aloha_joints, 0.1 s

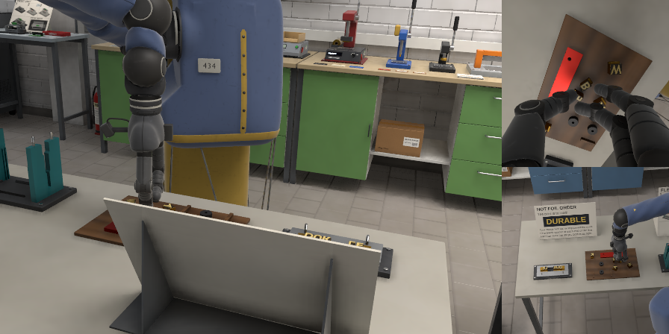R joints 127 44 -128 120 -68 17 -8, 665 -268 947, 0 0 -100, -98 20 0, 12, tips 0 -26 177, 15 24 178, -15 -7 164. Torso joints 606. Base. Camera 1599 -322 1358, -90 26 -35, 26 97 4
[2.211, 0.762, -2.234, 2.092, -1.183, 0.290, -0.131, 0.08, 0.000, -0.026, 0.177, 0.015, 0.024, 0.178, -0.015, -0.007, 0.164, 0.606, 0.000, 0.000, 0.000]

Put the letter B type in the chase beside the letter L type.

[2.210, 0.770, -2.237, 2.098, -1.180, 0.285, -0.143, 0.08, 0.000, -0.027, 0.177, 0.015, 0.024, 0.178, -0.015, -0.008, 0.164, 0.606, 0.000, 0.000, 0.000]
